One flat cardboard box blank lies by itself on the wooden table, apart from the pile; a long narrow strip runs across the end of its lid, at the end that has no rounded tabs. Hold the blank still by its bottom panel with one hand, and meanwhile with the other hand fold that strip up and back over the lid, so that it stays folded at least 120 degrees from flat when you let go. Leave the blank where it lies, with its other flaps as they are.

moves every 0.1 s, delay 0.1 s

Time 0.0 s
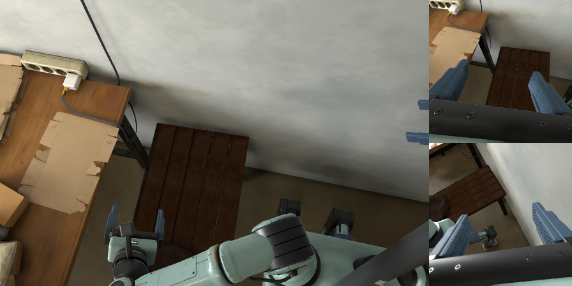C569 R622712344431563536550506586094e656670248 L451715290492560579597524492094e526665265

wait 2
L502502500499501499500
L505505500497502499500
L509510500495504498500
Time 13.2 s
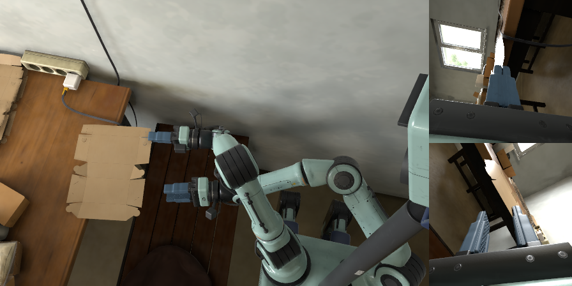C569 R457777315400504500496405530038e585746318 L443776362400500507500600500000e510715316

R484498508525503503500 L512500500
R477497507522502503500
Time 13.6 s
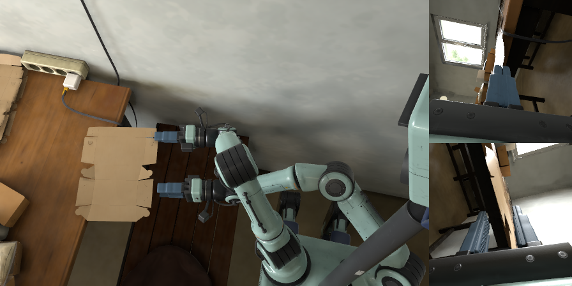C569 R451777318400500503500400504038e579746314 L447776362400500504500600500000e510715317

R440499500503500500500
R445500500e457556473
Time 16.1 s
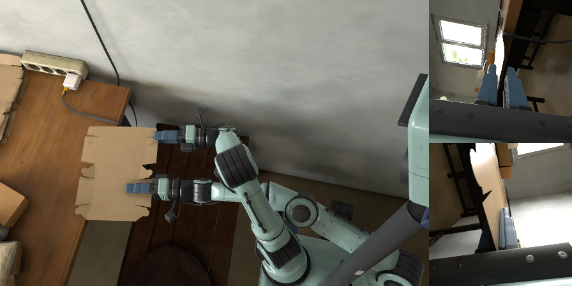C569 R427776319400500504500400500004e559768300 L447776362400500504500600500026e510715317

hold
hold
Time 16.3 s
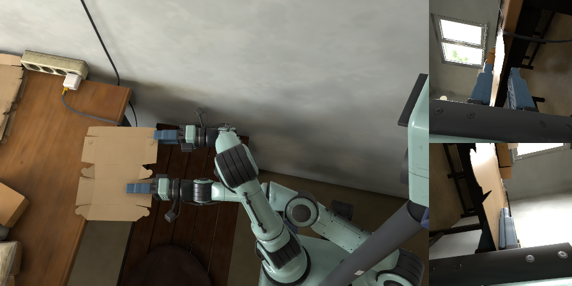C569 R427776319400500504500400500004e559768300 L447776362400500503500600500026e510715317

L496500504500500501500
L488500509500500503500
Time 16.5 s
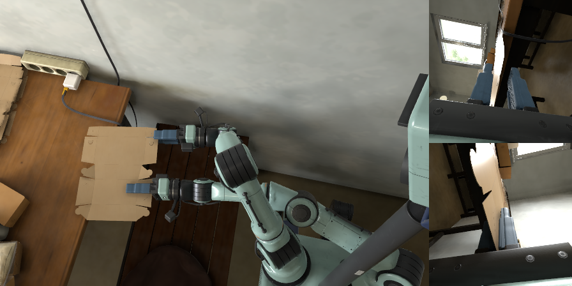C569 R427776319400500504500400500004e559768300 L447776362400500503500600500026e510715317

L478499515500500505500
L470499520500500507500
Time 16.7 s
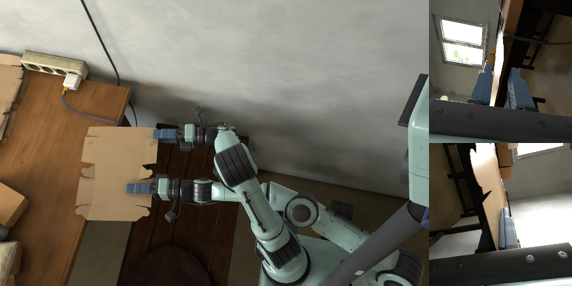C569 R427776319400500504500400500004e559768300 L446776363400499503499600500026e509716318

L469499521500500507500
L471499519500500507500
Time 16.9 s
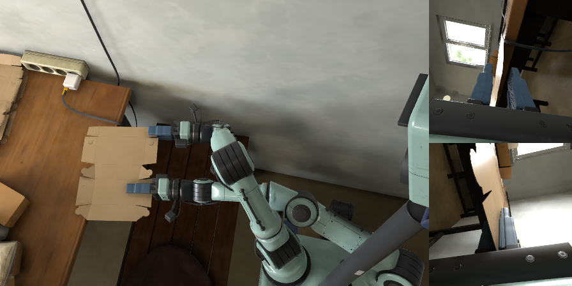C569 R427776319400500504500400500004e559768300 L441776367400495503495600500026e508718320

L479499514500500505500
L488499509
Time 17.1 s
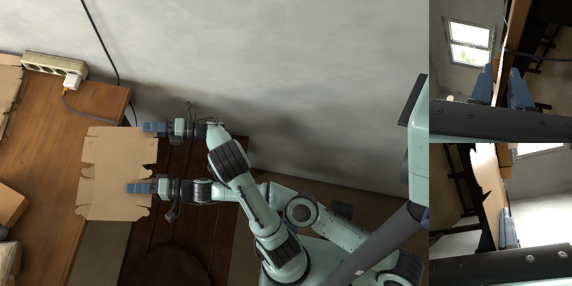C569 R427776319400500504500400500004e559768300 L436776370400492503492600500026e506721322

hold
hold
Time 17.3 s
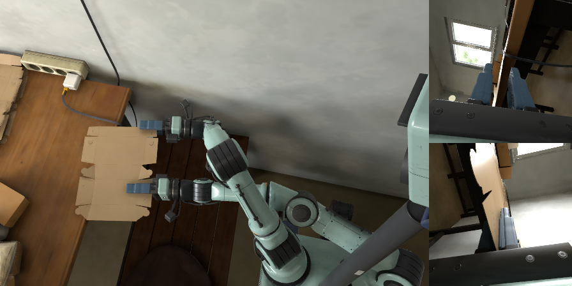C569 R427776319400500504500400500004e559768300 L435776371401490503490599500026e505723324

hold
L500500500500500500474
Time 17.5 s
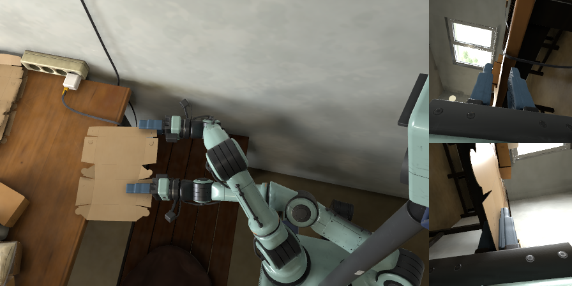C569 R427776319400500504500400500004e559768300 L434776371401490503490599500026e504724324

hold
hold
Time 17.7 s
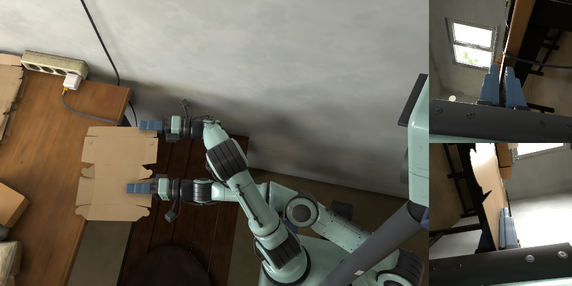C569 R427776319400500504500400500004e559768300 L434776371401490503490599500005e504724324

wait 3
L500498500505500500500
L500497500510500500500
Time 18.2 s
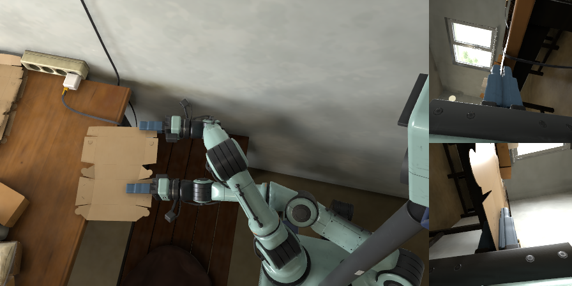C569 R427776319400500504500400500005e559768300 L434776371401490503490599500004e504724324

L500494499517500500500
L500493499522500500500
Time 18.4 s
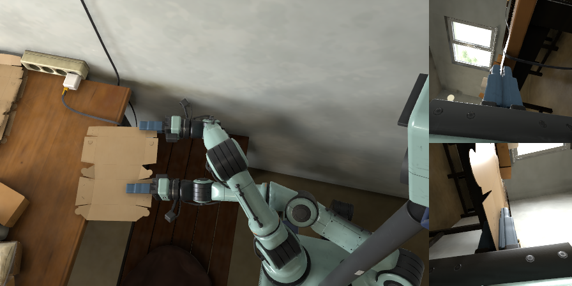C569 R427776319400500504500400500005e559768300 L434775371401490503490599504004e504723324

L500492498525500500500
L500492497526500500500
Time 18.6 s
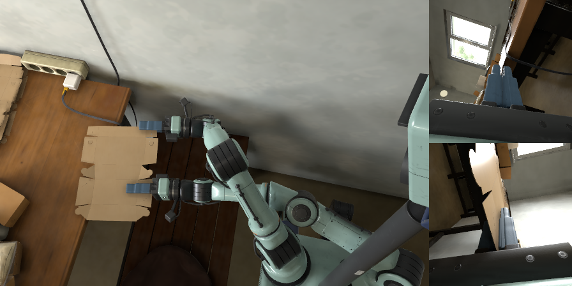C569 R427776319400500504500400500005e559768300 L434775371401490502490599514004e505723323

L500492497527500500500
L499492496527500500500
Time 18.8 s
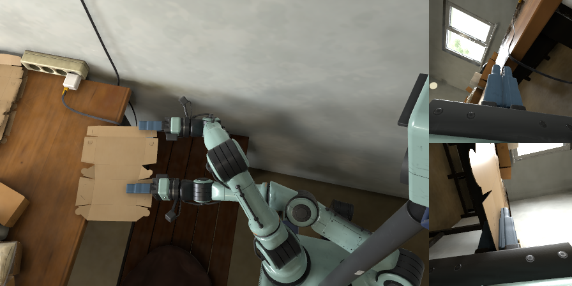C569 R428776319400500504500400500005e559768300 L434773371400490501491596528004e505722323

L499492496527500499500
L500492496527500499500
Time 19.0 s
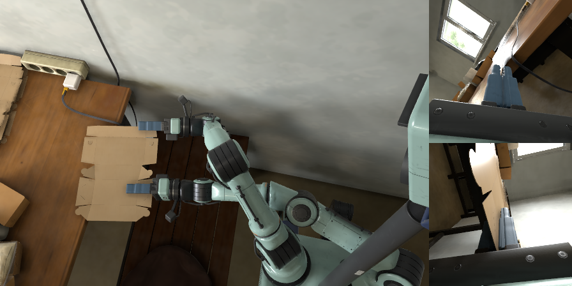C569 R428776319400500503500400501005e559768300 L434772370400491499491591541004e505722322

L500493495527500499500
L500493494527500500500
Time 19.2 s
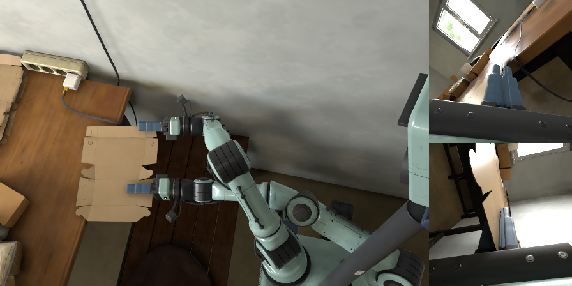C569 R428776319400500503500400500005e559768300 L434771370400492498492584554004e506721322

L499494493526499500500
L499495493526499500500
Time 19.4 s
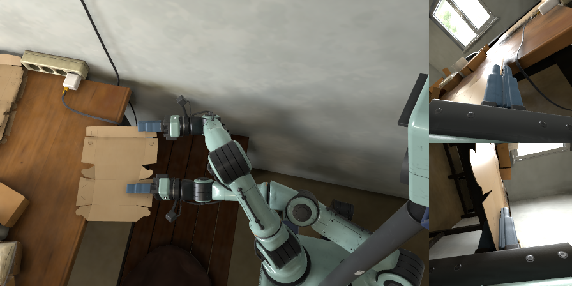C569 R428776319400500503500400500004e559768300 L434770369400493497493575565004e506720321

L499495493526499499500
L500495493527499499500
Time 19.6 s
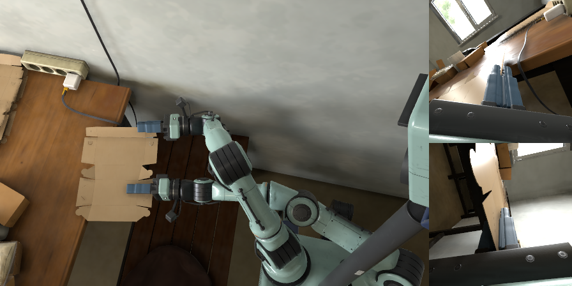C569 R428776319400500503500400500004e559768300 L434769368400493496493566575004e506719320

L500496492527499499500
L500497492527499499500
